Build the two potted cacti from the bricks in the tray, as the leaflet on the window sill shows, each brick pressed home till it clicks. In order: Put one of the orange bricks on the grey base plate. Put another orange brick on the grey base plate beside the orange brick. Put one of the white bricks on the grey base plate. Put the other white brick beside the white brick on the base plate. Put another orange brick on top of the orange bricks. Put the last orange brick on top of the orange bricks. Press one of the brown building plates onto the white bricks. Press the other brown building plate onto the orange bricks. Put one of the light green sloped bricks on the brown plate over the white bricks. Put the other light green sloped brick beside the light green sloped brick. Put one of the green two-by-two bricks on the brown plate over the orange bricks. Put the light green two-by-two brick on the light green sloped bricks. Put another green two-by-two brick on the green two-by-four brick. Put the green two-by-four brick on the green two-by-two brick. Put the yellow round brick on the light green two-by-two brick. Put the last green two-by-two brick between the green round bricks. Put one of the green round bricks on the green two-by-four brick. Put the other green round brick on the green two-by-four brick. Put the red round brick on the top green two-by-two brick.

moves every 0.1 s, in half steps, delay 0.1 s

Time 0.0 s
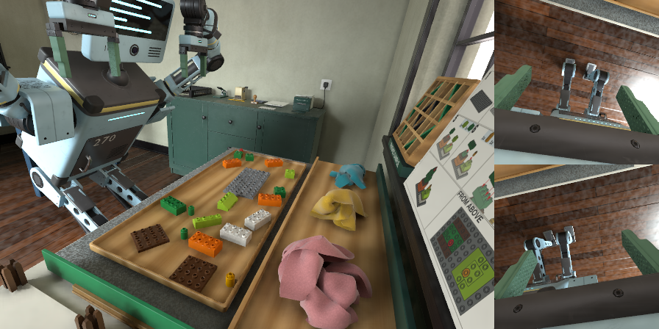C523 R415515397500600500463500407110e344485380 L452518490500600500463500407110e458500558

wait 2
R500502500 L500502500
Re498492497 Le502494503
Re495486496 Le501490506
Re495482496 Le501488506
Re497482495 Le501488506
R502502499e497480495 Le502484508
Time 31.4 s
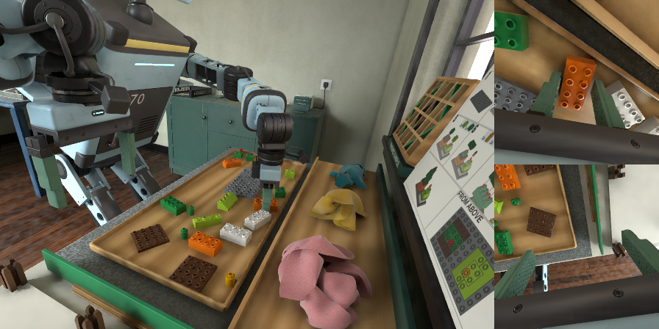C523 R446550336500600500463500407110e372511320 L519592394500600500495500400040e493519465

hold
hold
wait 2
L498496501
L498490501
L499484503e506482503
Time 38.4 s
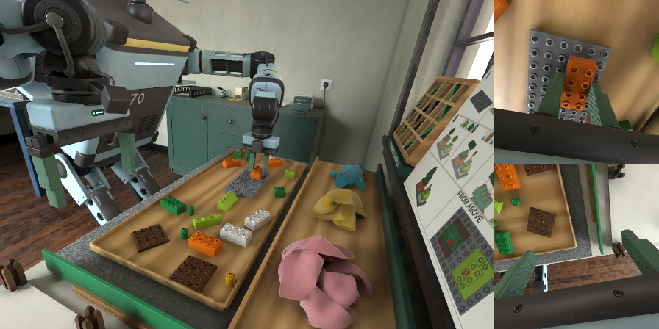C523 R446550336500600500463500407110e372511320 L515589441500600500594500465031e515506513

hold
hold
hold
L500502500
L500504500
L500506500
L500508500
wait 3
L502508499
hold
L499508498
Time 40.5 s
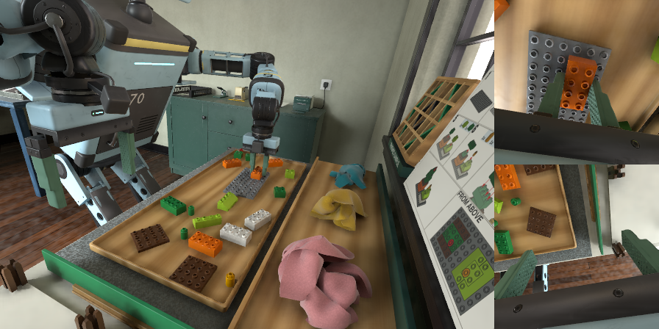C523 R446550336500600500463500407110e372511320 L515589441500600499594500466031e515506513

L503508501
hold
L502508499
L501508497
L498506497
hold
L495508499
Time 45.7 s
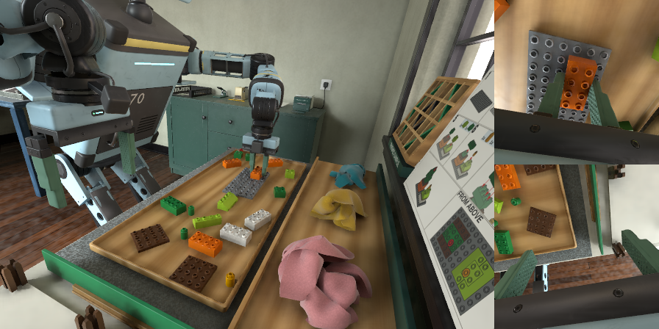C523 R446550336500600500463500407110e372511320 L515589441500600499594500465031e515507513

L500508504500494500500
L502508503
hold
L504508502
L504508502501500502500
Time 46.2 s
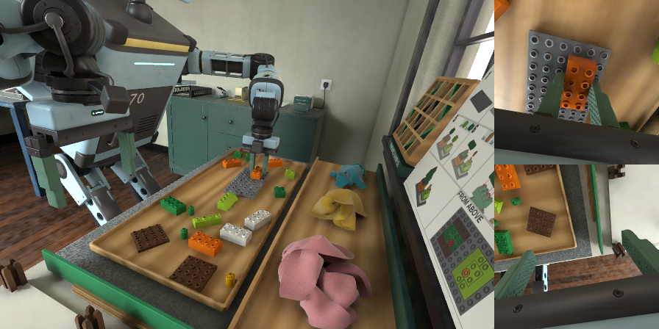C523 R446550336500600500463500407110e372511320 L515589441500600499594499467031e515507514

L504508502500504500500
L503506501500506500500
L503508501
L502508499
L499508498502500499500
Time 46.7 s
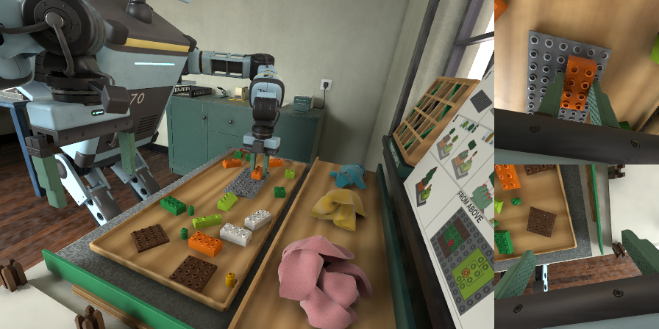C523 R446550336500600500463500407110e372511320 L516589441500600499594500465031e515507514

L497506499
L496506498500496500500
L496508498500494500500
L496508500501498502500
L496506505501504502500
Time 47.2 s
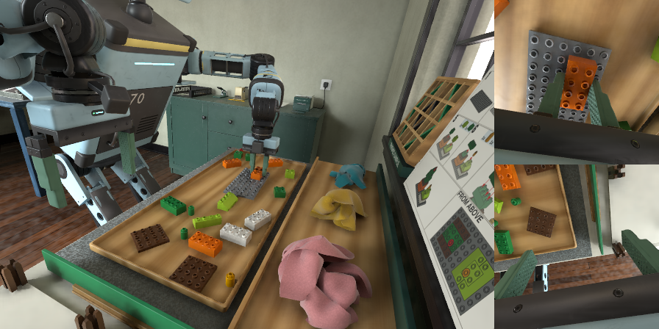C523 R446550336500600500463500407110e372511320 L515589441501600499594499467031e515507513

L496508505501506502500
hold
L499508505500498500500
L500508507500494500500
L503508505
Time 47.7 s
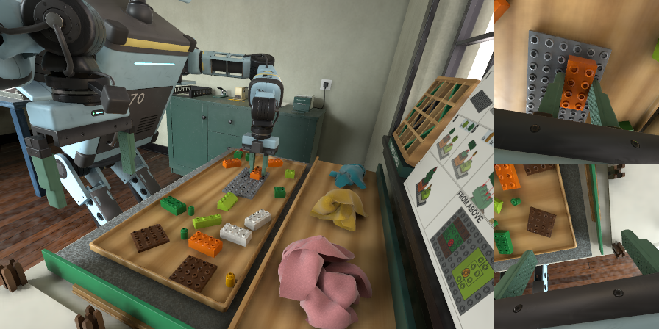C523 R446550336500600500463500407110e372511320 L515589441501600499594499466031e515507514

L505508504501500502500
L505508504501506502500
L506508503
L504508500500500500500
L503508498500494500500
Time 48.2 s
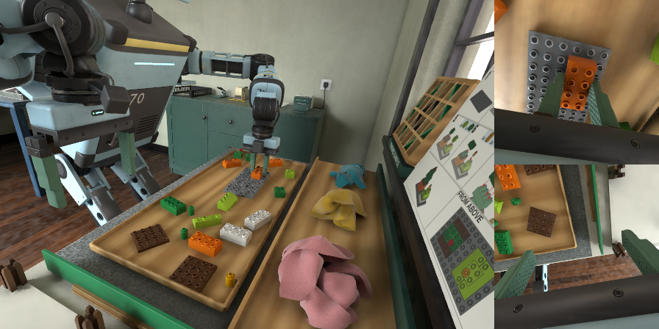C523 R446550336500600500463500407110e372511320 L516589441500600499593500464031e515508514

L501508497
L499506498
L498508497500504500500
L497508495500506500500
L495508499500502500500
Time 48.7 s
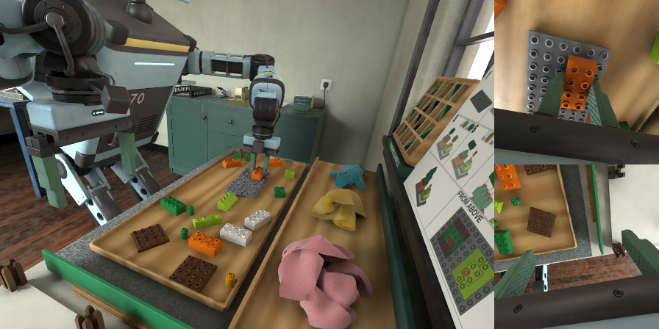C523 R446550336500600500463500407110e372511320 L516589441500600499594500465031e515508514

L496506500500496500500
L496508500500494500500
L495508503
L496508505501502502500
L498508504501506502500
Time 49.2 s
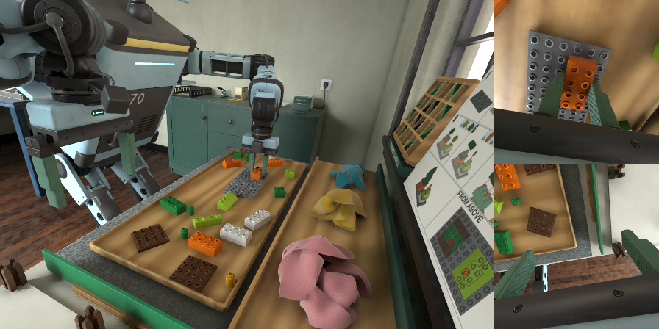C523 R446550336500600500463500407110e372511320 L515589440501600499594499467031e515508513

L497508506501506502500
L500508507500502500500
L500508507500496500500
L501508506501494502500
L503508505501494502500
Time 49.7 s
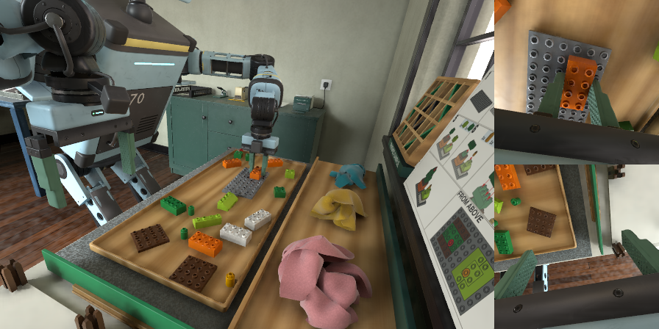C523 R446550336500600500463500407110e372511320 L515589441500600499594499466031e515508514

L503508505503500501500
L504508507502506499500
L505508504
L505508504500500500500
L504508502500494500500
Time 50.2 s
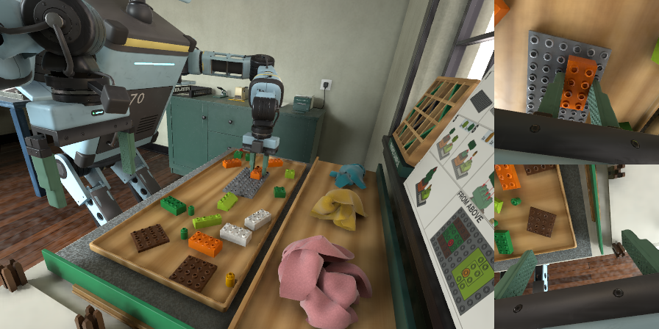C523 R446550336500600500463500407110e372511320 L515589442500600499594499465031e515508515

L504508500
L504508500
L503508498503504501500
L502508499503508501500
L499508498500504500500
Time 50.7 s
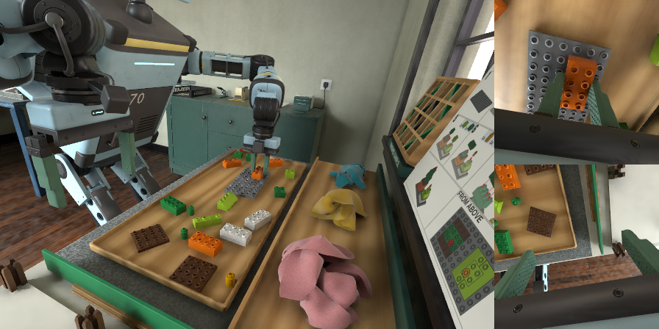C523 R446550336500600500463500407110e372511320 L516589441500600499594500465031e515508514

L498508497500498500500
L496508498500496500500
L496508500500494500500
L496506500
L496508500500500500500
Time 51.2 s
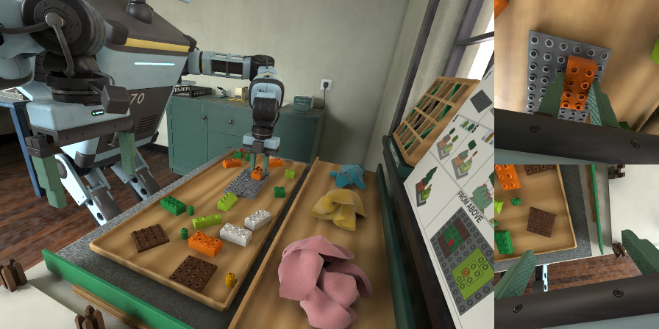C523 R446550336500600500463500407110e372511320 L516589441500600499594499467031e515509514

L499508503
L498506504501506502500
L499508503501508502500
L499508503500502500500
L499508503500496500500
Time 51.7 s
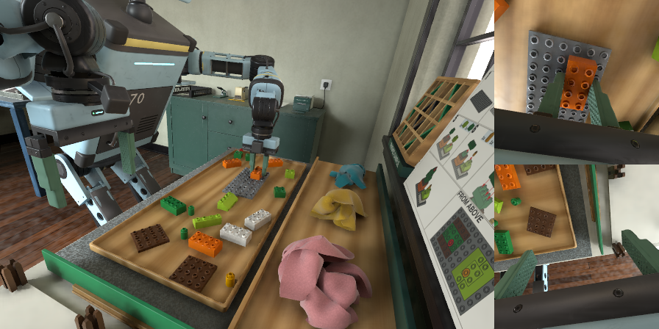C523 R446550336500600500463500407110e372511320 L515589441500600499593500465031e515509514

L501508502501494502500
L502508503501494502500
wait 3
L500506504
L502506503
L502508503500502500500
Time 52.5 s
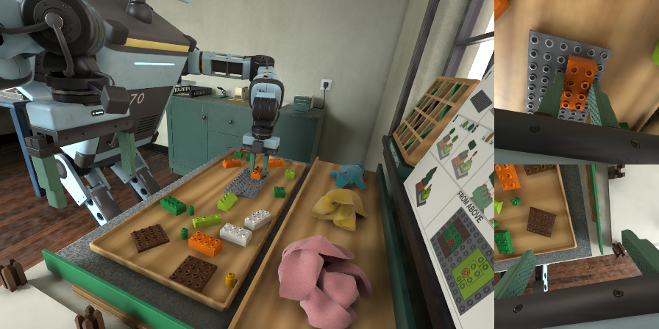C523 R446550336500600500463500407110e372511320 L515589441500600499595500467031e515509514

L501508502500506500500
L503508501500508500500
L502508499500504500500
hold
L499506498
L498506497500496500500
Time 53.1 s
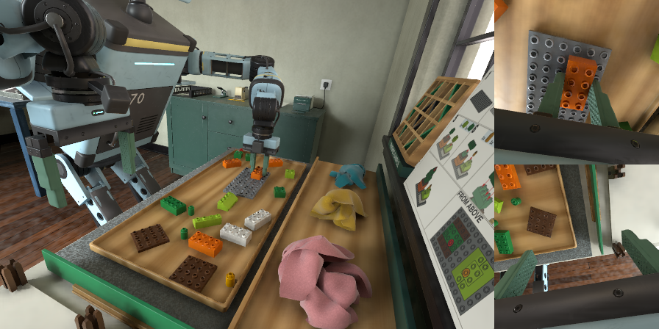C523 R446550336500600500463500407110e372511320 L516589441500600499594500465031e515509514

L498506497500494500500
L497508499
L497506502500502500500
L498506504500506500500
L500508504
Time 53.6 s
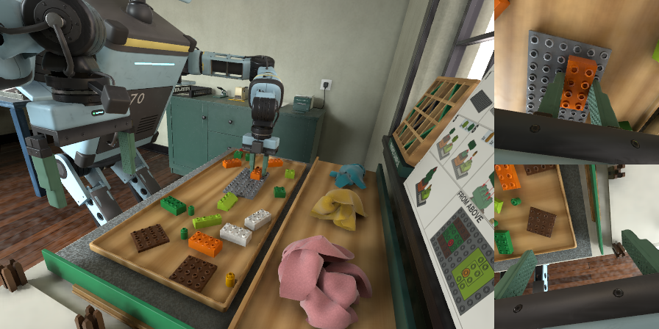C523 R446550336500600500463500407110e372511320 L515589441500600499594499466031e515509514

L502508503500500500500
L503508505501494502500
L504508507
L506506506502498499500
L505508504502504499500
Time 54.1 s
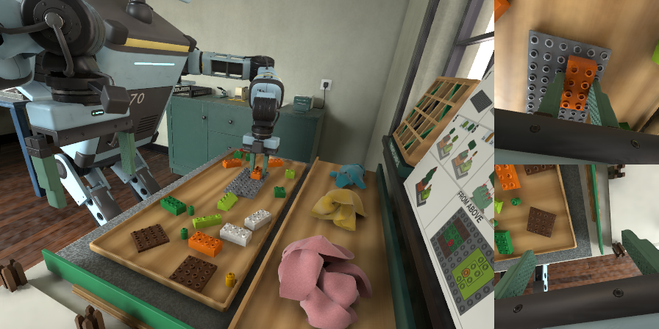C523 R446550336500600500463500407110e372511320 L515589441500600499594500467031e515509515

L504508502502506499500
L503508501502502499500
L502508499502498499500
L501506497
L500506496500496500500
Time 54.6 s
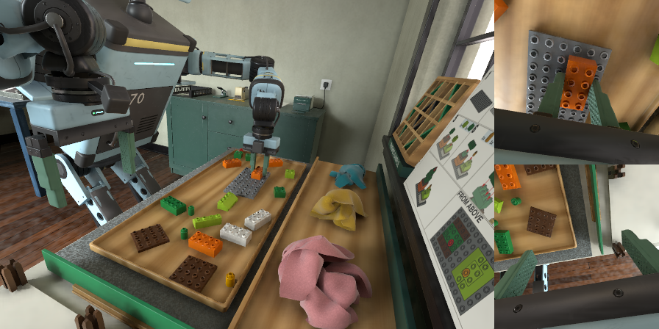C523 R446550336500600500463500407110e372511320 L516589441500600499594500466031e515509515

L500508496
L496508498500502500500
L496506500500506500500
hold
L497508502500500500500
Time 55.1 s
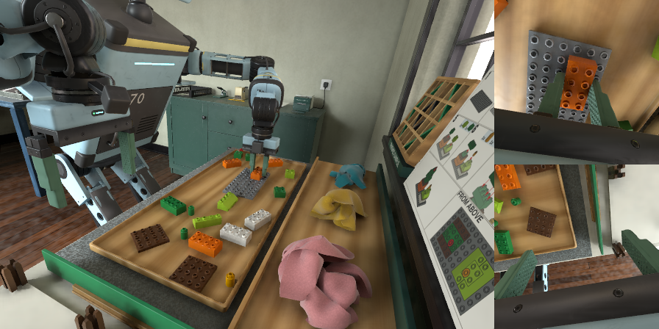C523 R446550336500600500463500407110e372511320 L515589440500600499594500465031e515509514

L496508505500494500500
L497508506
hold
L500508504
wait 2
L500510504501502502500
L500516504
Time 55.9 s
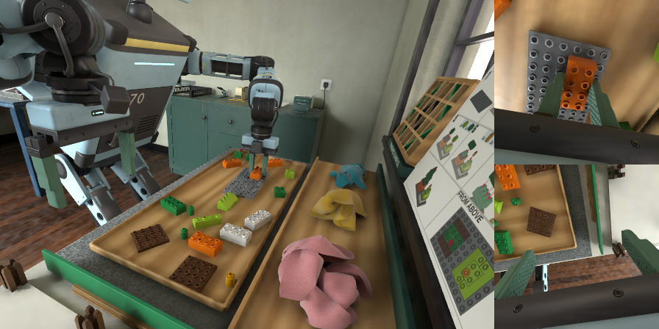C523 R446550336500600500463500407110e372511320 L515589441501600499594499467031e515510514

L500522504
L500524504
L500524504
L500524504
L500526504
hold
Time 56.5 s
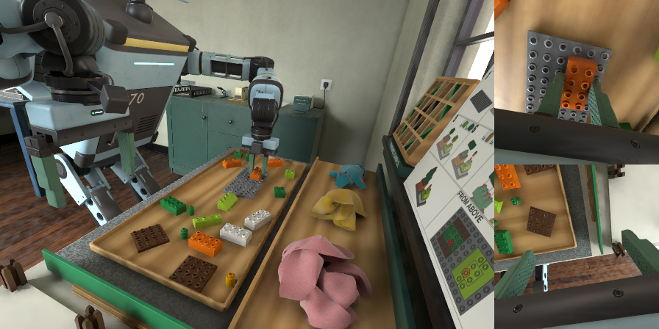C523 R446550336500600500463500407110e372511320 L515590441500600499594499466031e515510514

L500526504
L500526504
hold
L500526504
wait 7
L501510502
L500518504
L500520504
hold
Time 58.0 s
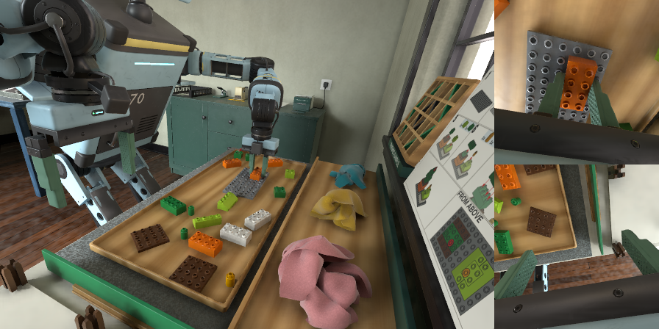C523 R446550336500600500463500407110e372511320 L515590441500600499594500466031e515511514

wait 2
L500516504
L499510505
hold
L500508504502502499514
hold
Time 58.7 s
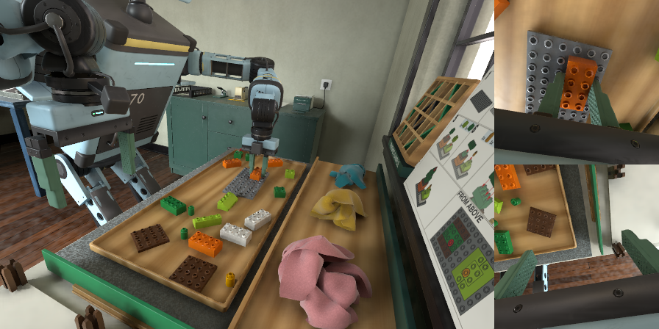C523 R446550336500600500463500407110e372511320 L515590441500600499594500466031e515511515

hold
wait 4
L499504503
L499502503500500500500
L500498500
L500496500
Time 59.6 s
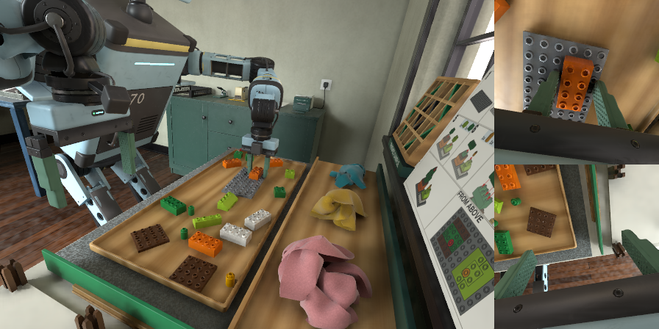C523 R446550336500600500463500407110e372511320 L515590441500600500594500466045e515511514

L500494500
L501492502
L502492499
L502494499
L499494498
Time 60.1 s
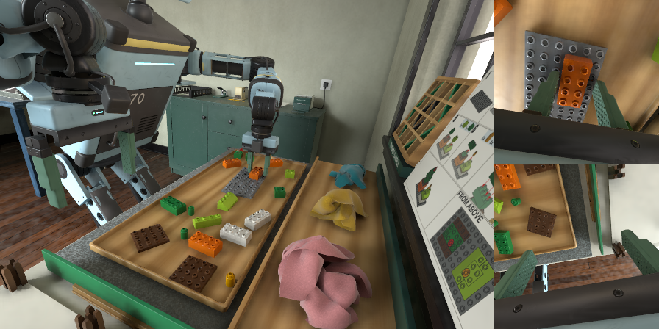C523 R446550336500600500463500407110e372511320 L515589441500600500594500466045e515510515

L499494498
L500492500
L500492500
L500492500
L501492502
